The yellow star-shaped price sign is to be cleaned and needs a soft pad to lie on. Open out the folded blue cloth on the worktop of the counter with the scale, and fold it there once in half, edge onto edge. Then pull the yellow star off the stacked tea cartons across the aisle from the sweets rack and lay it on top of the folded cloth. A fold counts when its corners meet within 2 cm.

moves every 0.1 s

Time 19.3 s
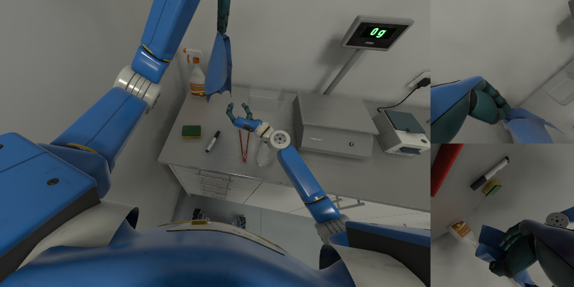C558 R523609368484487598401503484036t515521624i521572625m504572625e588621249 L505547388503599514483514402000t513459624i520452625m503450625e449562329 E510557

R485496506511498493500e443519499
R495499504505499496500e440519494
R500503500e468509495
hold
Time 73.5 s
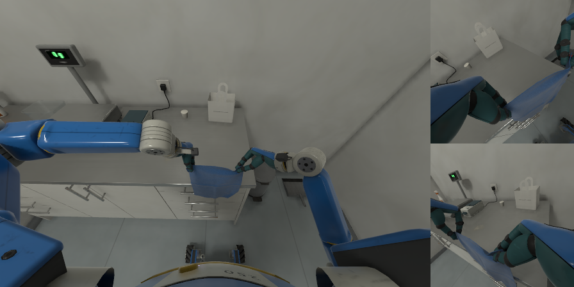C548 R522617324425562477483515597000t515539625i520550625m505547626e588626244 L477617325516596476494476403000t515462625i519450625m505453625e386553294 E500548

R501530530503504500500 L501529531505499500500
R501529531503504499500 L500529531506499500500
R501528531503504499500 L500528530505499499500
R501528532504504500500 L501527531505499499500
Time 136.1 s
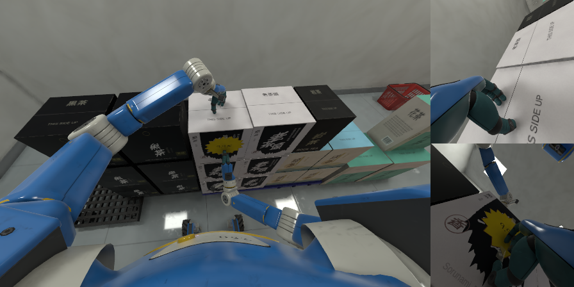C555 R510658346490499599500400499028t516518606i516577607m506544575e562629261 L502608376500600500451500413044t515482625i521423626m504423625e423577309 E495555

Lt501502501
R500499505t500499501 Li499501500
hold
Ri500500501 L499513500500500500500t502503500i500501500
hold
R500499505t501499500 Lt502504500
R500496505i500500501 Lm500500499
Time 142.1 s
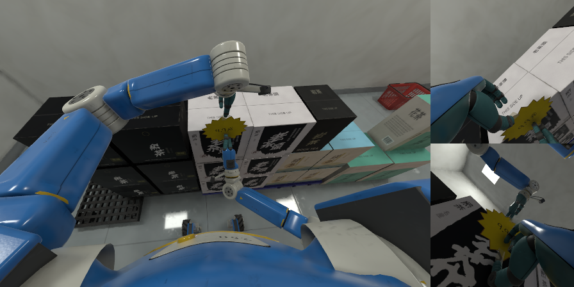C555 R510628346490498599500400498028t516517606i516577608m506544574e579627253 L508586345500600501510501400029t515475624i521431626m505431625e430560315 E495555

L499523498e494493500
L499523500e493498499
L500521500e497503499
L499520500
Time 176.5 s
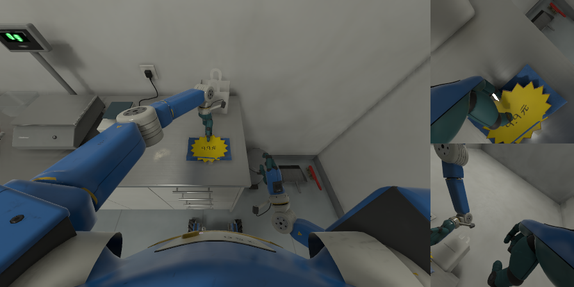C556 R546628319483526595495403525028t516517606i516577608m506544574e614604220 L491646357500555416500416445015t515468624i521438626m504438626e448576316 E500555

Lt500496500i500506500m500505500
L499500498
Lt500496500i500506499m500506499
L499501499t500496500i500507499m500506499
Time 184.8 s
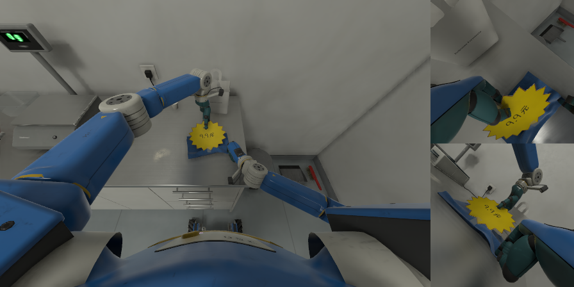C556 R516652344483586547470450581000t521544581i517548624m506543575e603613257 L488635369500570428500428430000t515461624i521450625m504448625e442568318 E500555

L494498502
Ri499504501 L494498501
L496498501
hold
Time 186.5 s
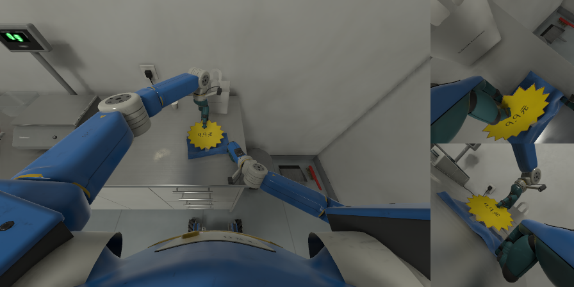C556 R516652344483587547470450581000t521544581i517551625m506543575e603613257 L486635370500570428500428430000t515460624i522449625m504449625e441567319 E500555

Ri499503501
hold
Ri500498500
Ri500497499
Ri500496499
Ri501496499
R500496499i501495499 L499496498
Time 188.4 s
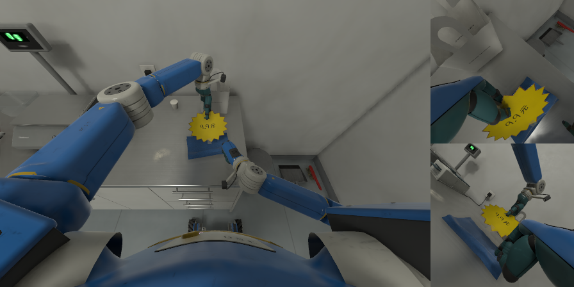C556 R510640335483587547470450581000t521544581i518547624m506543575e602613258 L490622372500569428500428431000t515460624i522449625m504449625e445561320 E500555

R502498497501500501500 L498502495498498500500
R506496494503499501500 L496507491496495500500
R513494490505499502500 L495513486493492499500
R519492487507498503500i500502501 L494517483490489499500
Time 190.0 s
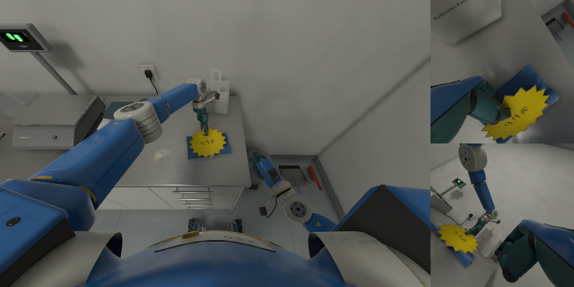C556 R535629319467561572474421556000t521544581i518547624m506543575e614601213 L488641363516553417511415448000t515461624i522450625m504449625e448573317 E500555

hold
hold
Lm501502499
hold
hold
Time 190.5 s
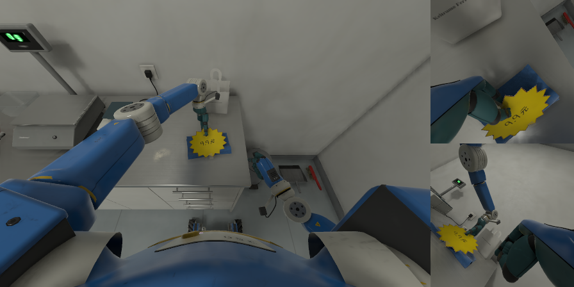C556 R535629319467561572474421556000t521544581i518547624m506543575e614601213 L488641363516553417511415448000t515461624i522450625m505448625e448573317 E500555

hold
Lt501493497i499505498m500502499
Lt500498500i500501500m500501500
Lt500501500i500499500m500499500
Lt500503500i500496500m500496500
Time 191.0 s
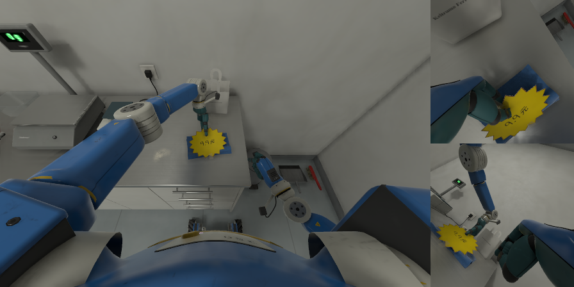C556 R535629319467561572474421556000t521544581i518547624m506543575e614601213 L488641363516553417511415448000t515462625i522449626m505448625e448573317 E500555

Lt500505500i500493500m500494500
Lt500509499i501484500m500491500
Lt500505500i500486499
Lt500502500i500493499m499496500
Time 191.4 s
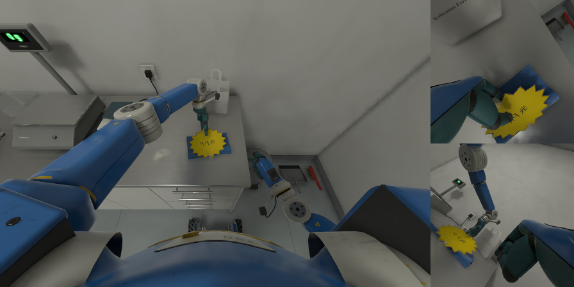C556 R535629319467561572474421556000t521544581i518547624m506543575e614601213 L488641363516553417511415448016t515469624i522438625m505439625e448573317 E500555

hold
Li500502500
hold
hold
hold
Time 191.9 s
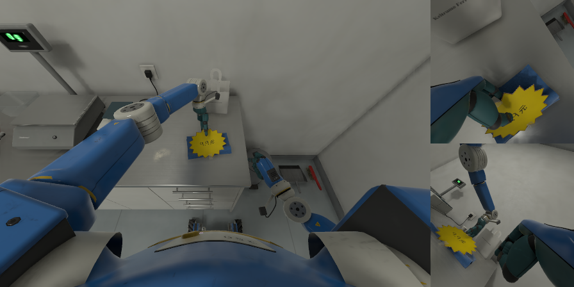C556 R535629319467561572474421556000t521544581i518547624m506543575e614601213 L488641363516553417511415448016t515469624i521438625m504438625e448573317 E500555

L499502499
L499505499
L499507499501500500500
L499507499
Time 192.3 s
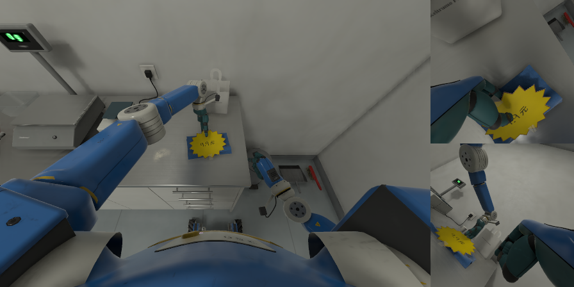C556 R535629319467561572474421556000t521544581i518547624m506543575e614601213 L488644363516554417511416447016t515469624i521438625m504438625e450574316 E500555

L499507499501500500500
L499505500
L499502499501500500500
hold
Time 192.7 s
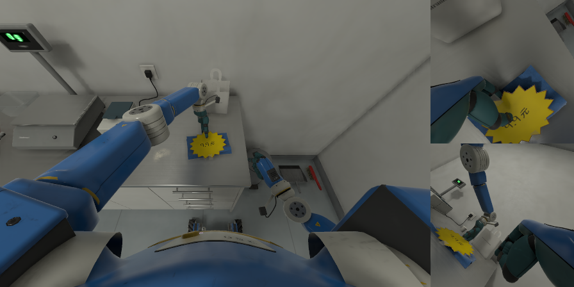C556 R535629319467561572474421556000t521544581i518547624m506543575e614601213 L488647363516554418511416447016t515469624i521438625m504438625e453574316 E500555

hold
hold
L498499503502500500500
L498499508505500501500
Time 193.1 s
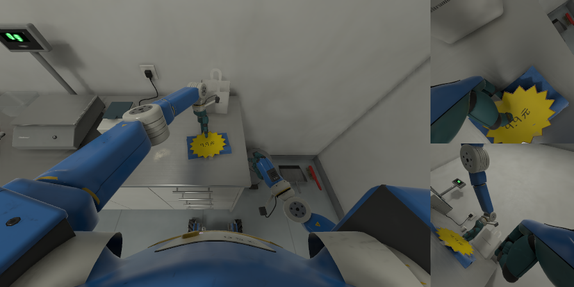C556 R535629319467561572474421556000t521544581i518547624m506543575e614601213 L488647365516556419511417445016t515469624i521438625m504438625e453574316 E500555

L497499510506500501500
L496500510506500501500
L496500509506500501500
L497499509507500501500
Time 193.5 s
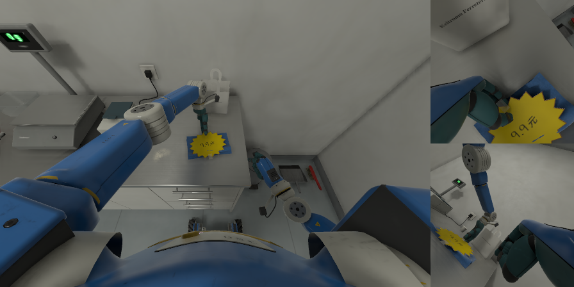C556 R535629319467561572474421556000t521544581i518547624m506543575e614601213 L486648370515563424512423438016t515469624i521438625m504438625e454573316 E500555

L497499510507500501500
L496499510508500501500
L497499511511500502500
L495499511514500503500e470498502
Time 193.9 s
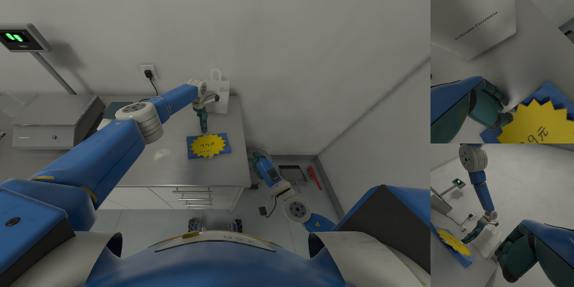C556 R535629319467561572474421556000t521544581i518547624m506543575e614601213 L485648375512574434514433428016t515469624i521438625m504438625e449573317 E500555

L495497509515500503500
L495493507515501502500
L494485503516502502500
L492477499516503502500
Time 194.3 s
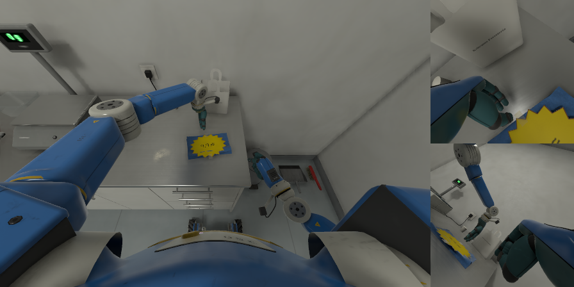C556 R535629319467561572474421556000t521544581i518547624m506543575e614601213 L483645379508588452515452414016t515469624i521438625m504438625e434571317 E500555

L491472496516504502500
L490469495517505502500
L489470493517505501500e463480493
L487472489517505501500e464482491
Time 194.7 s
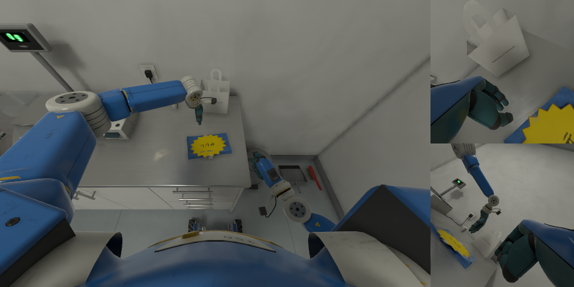C556 R535629319467561572474421556000t521544581i518547624m506543575e614601213 L479633378503597476510476403016t515469624i521438625m504438625e417564314 E500555

L479475481516506501500
L471476473515507500500
L465477467515508499500
L465477465515508499500
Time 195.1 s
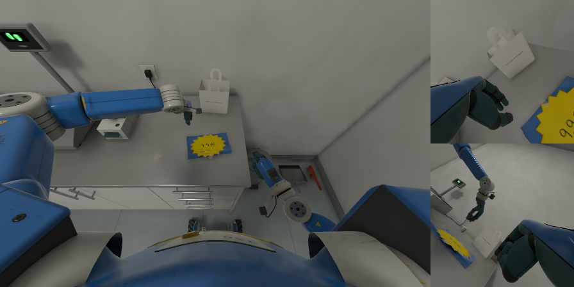C556 R535629319467561572474421556000t521544581i518547624m506543575e614601213 L466623368501600499499499400016t515469624i521438625m504438625e396557304 E500555

L465478465515508499500
L466479467515508499500
R500499499 L467480468514508499500
L469481469513507500500
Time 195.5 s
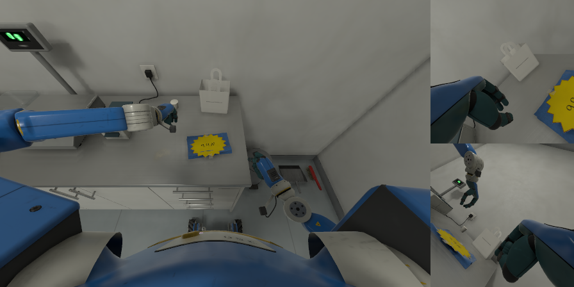C555 R535628319467561572474421556000t521544581i518547624m506543575e615601214 L452614355504598522488522403016t515469624i521438625m504438625e378552285 E500555

L476485475511506500500
L484490483507504500500
L492494491504502500500
hold
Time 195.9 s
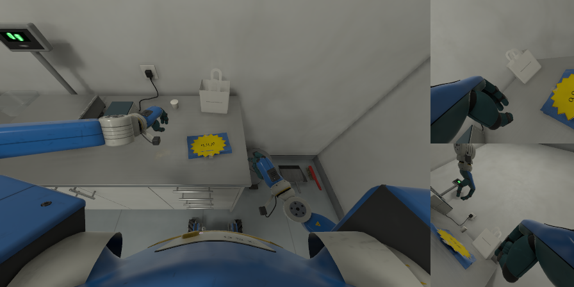C555 R535628319467561572474421556000t521544581i518547624m506543575e615601214 L446611349505595531483531407016t515469624i521438625m504438625e371547272 E500555

hold
hold
hold
hold
hold
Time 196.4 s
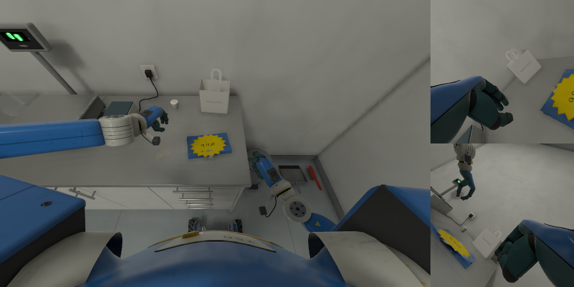C555 R535629319467561572474421556000t521544581i518547624m506543575e615601214 L446611349505595531483531406016t515469624i521438625m504438625e370547271 E500555

hold
hold
Rt500501502i499503501
Rt499499517i498518504m500501511
Rt497481538i500534504m499510531
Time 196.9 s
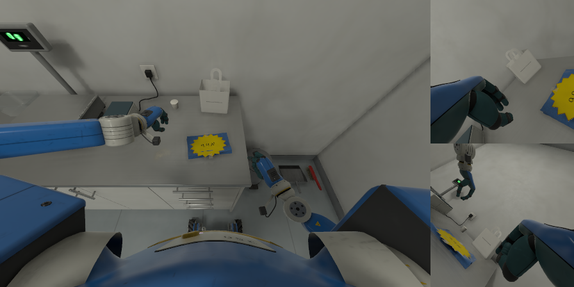C555 R535629319467561572474421556000t520544591i516558627m506543582e615601214 L446611349505595531483531406016t515469624i521438625m504438625e370547272 E500555

Rt495458540i502543501m498539546
Rt496448524i504537497m499559537
Rt498463506i504528495m500544518
Rt499482498m500525501
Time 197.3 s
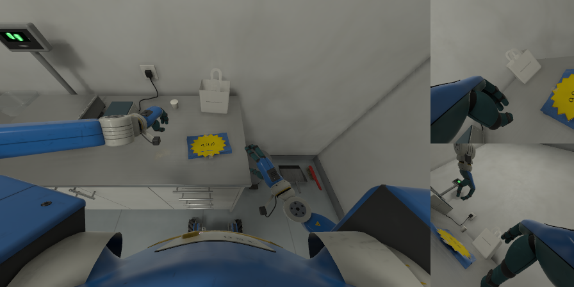C555 R535629319467561572474421556091t516493624i520600626m504597626e615601214 L446611349505595531483531406016t515469624i521438625m504438625e370547272 E500555

Rt500493498m500511499
hold
hold
hold
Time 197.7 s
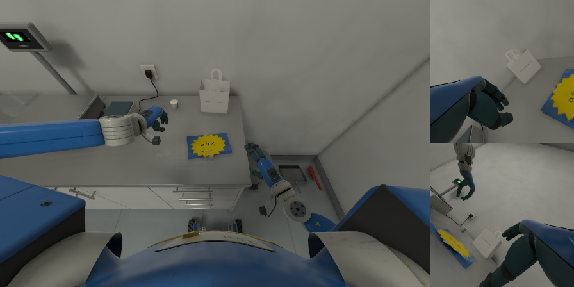C555 R535629319467561572474421556096t516488623i521604625m504606625e615601214 L446611349505595531483531406016t515469624i521438625m504438625e370547272 E500555

hold
hold
hold
hold
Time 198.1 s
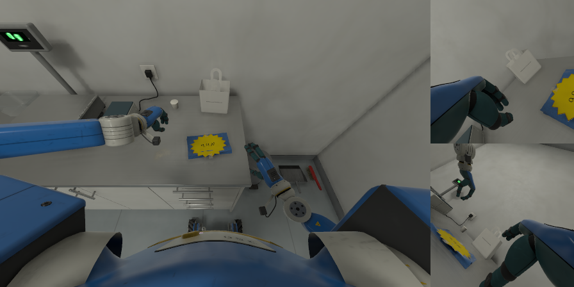C555 R535629319467561572474421556096t516488623i521604625m504606625e615601214 L446611349505595531483531406016t515469624i521438625m504438625e370547272 E500555

hold
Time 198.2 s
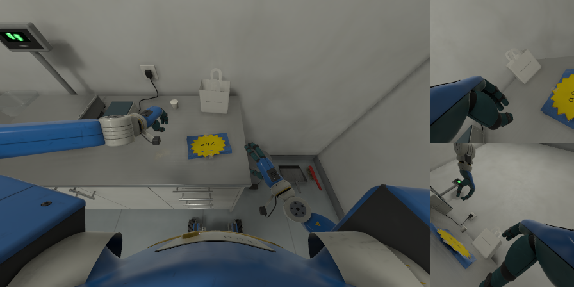C555 R535629319467561572474421556096t516488623i521604625m504606625e615601214 L446611349505595531483531406016t515469624i521438625m504438625e370547272 E500555

hold
hold
hold
hold
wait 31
done
